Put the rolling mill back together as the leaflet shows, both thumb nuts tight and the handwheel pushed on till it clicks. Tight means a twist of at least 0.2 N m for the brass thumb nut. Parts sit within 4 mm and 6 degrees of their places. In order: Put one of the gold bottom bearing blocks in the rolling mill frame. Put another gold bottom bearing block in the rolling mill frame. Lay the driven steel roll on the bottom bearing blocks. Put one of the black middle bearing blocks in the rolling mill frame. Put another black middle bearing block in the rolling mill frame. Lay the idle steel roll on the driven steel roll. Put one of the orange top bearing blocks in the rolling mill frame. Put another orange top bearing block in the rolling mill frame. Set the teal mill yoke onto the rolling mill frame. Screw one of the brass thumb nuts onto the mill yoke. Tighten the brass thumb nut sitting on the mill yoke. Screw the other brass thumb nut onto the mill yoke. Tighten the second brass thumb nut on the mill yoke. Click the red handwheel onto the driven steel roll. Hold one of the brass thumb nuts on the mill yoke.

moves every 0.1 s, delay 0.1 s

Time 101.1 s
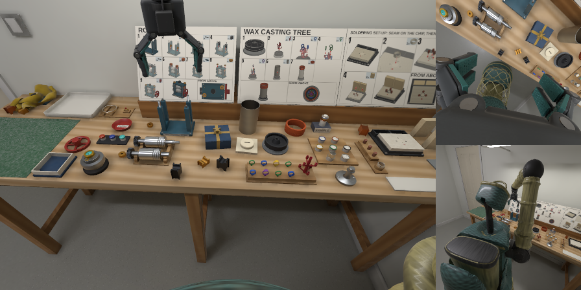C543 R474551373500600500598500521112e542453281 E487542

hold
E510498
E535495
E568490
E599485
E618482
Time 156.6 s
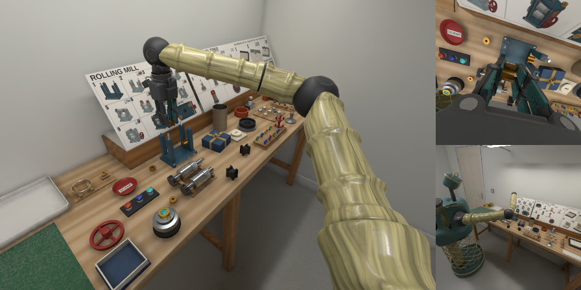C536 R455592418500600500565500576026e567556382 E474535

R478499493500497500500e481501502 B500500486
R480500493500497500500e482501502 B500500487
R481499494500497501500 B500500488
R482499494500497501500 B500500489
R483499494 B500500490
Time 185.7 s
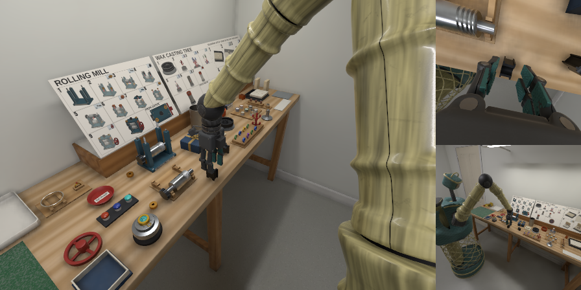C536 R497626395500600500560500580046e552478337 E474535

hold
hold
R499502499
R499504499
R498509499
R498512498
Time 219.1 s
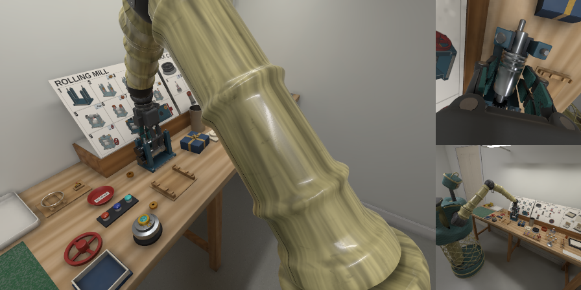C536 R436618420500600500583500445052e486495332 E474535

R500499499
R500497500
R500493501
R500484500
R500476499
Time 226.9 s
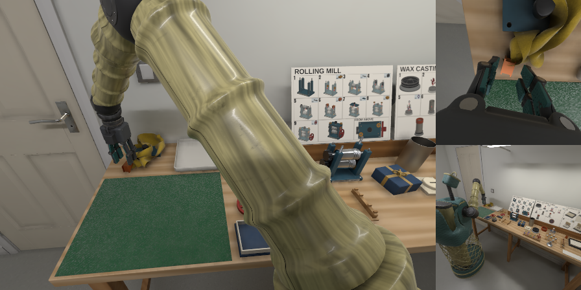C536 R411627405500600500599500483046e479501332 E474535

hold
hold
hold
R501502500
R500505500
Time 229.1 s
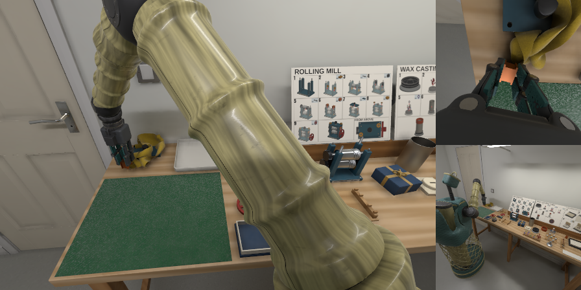C536 R411626405500600500599500483026e480501332 E474535

R511474494500489500500
R514479493500485500500
R516483492500483499500
R517484492499483499500
R516484492499482500500
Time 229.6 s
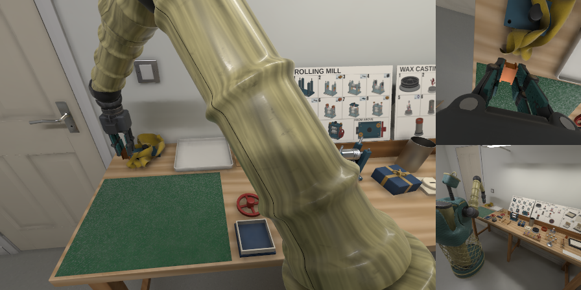C536 R417613402500600501600500506026e489491329 E474535

R517485493500482500500
R517484494500482500500e527488503
R517484494500482500500e528489504
R517484494500482500500
R516485493500482500500
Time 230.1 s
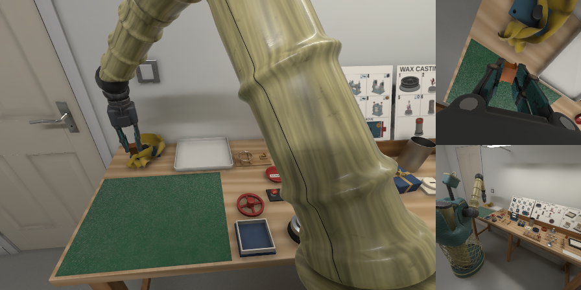C536 R426604398500600501592500540026e504483330 E474535

R516485492499482499500
R516483492499483499500
R517484493500483500500
R516484494500482500500
R515485494500483500500
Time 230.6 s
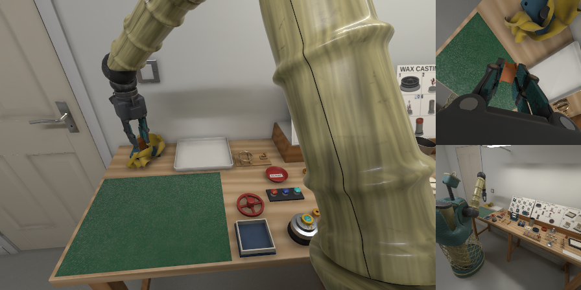C536 R436596394500600500573500569026e518478330 E474535

R513487494500486500500
R508491495500491499500
R504494498499495499500
hold
hold
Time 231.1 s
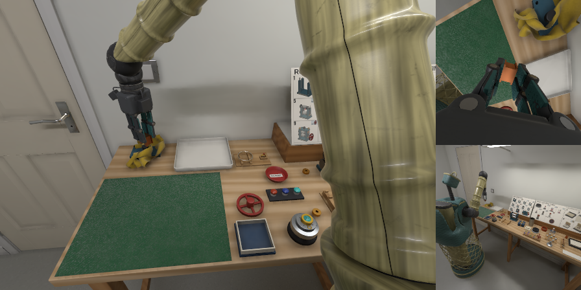C536 R441590392500600500555500583026e527475330 E474535

hold
R500499499
hold
hold
R501499500 B500500498
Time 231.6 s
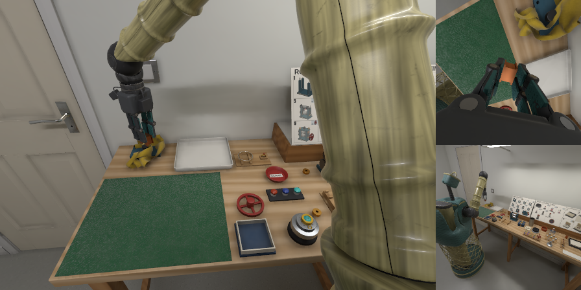C536 R442590392500600500555500583026e527475330 E474535

B500500491
B500500481
R501499500 B500500470
B500500460
R501499500 B500500451
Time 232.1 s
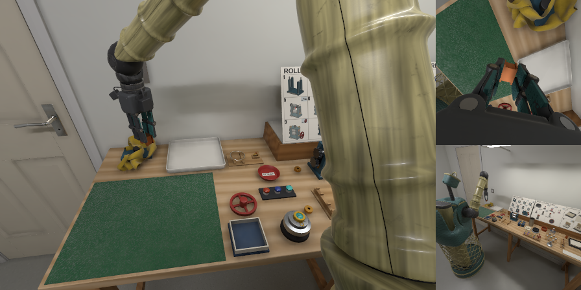C536 R442590392501600500555500583026e528475330 E474535

R501499500 B500500443
R502499500 B500500436
B500500431
B500500426
B500500423
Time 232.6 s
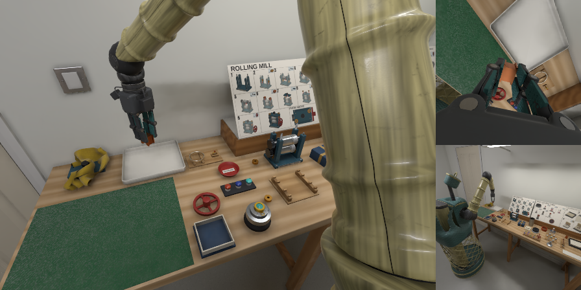C536 R442590392500600500555500583026e528475330 E474535

B500500422
B500500422
R500499499501500500500 B500500423
B500500425
B500500430
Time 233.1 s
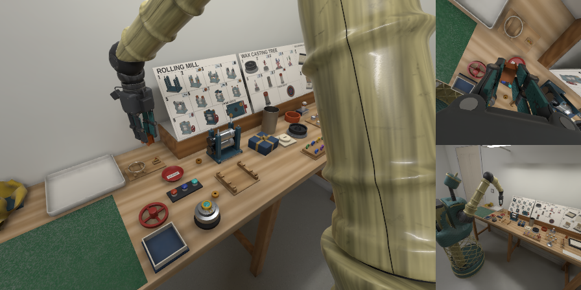C536 R442590392500600500555500583026e528475330 E474535

B500500436
B500500443
B500500451
R498499499 B500500459
B500500468
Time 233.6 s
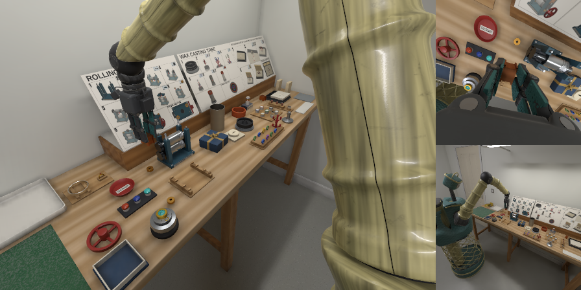C536 R442590392500600500555500583026e528475330 E474535

B500500479
B500500490
R498500499
hold
hold
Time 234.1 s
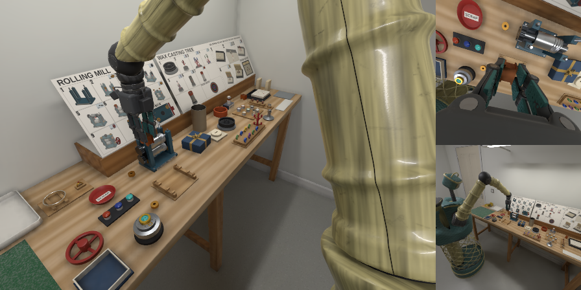C536 R442590392500600500555500583026e528475329 E474535

hold
R499499502
R496499505
R490499514
R485499523
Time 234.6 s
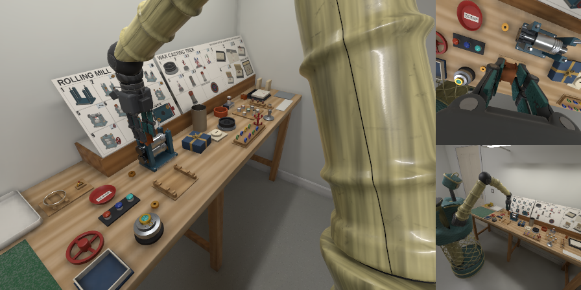C536 R441590393500600500555500583026e527476330 E474535

R482500529500501500500
R480502532
R484504528
R489507520
R494511511
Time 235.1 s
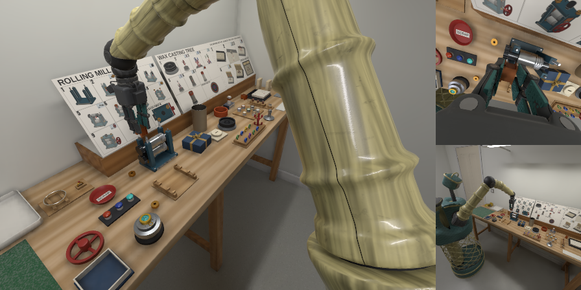C536 R432591408501600500556500583026e518485339 E474535

R498514503
R500514500
R501512499
R501508499
R500504499
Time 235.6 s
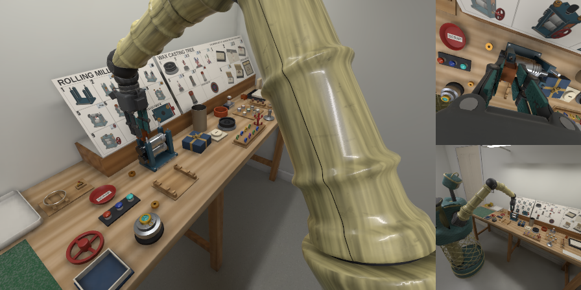C536 R431599411500600500556500583026e515489342 E474535

hold
hold
hold
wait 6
R500501499
R500503499
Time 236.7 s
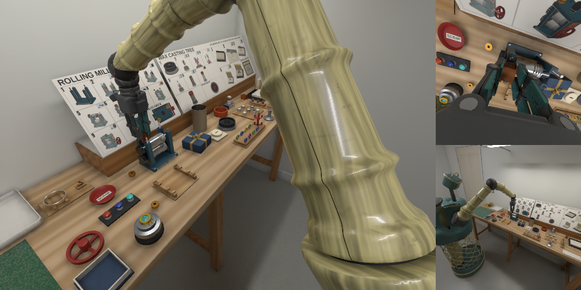C536 R431600411500600500556500583026e514489342 E474535

R500504500
R500503500
R500504500
R500504500
hold
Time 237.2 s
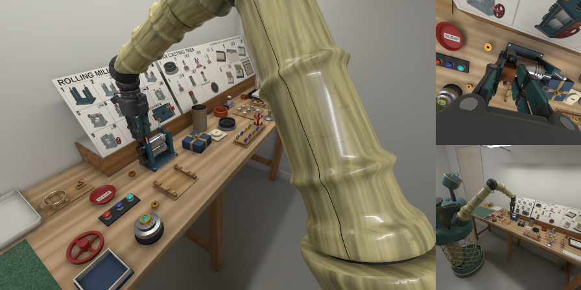C536 R431602411500600500556500583026e514490343 E474535

hold
R500499499
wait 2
R500500500
R500501500
R500505499
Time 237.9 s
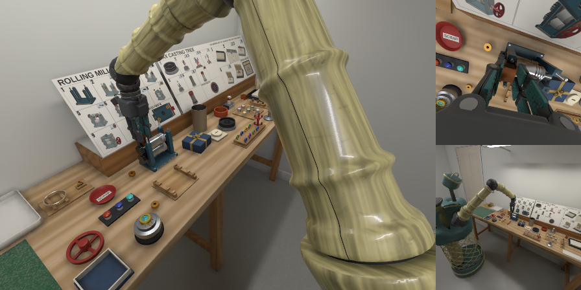C536 R431603411500600500556500583026e514490343 E474535

R500509499e500504504
R500510499e500505505
R500509500
R500506500
hold
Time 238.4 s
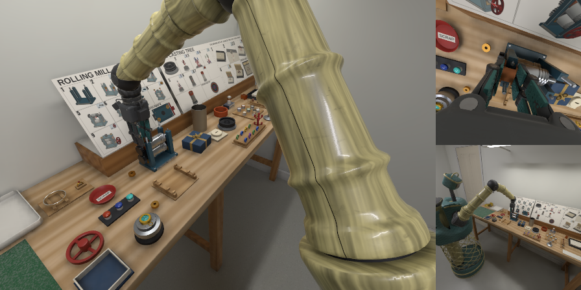C536 R431608411500600500556500583026e513492345 E474535

R500500499
hold
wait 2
R500499500500500500514
hold
hold
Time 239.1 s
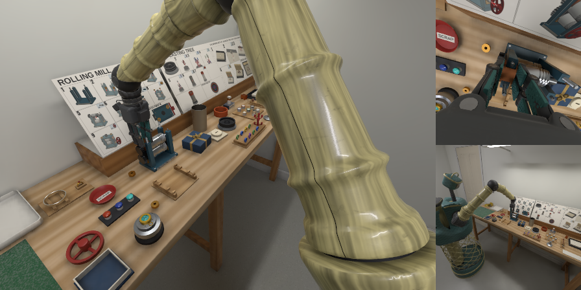C536 R431609411500600500556500583032e513493345 E474535

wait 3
R500499500
R500497500
R500490500
R499481500
R499475499
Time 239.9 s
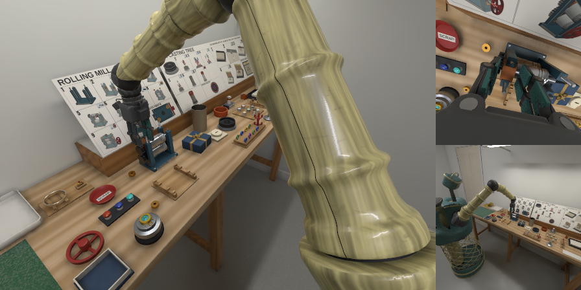C536 R431607411500600500556500583040e513492344 E474535

R500474499
R500478500
R500487500
R500496500
R500499500
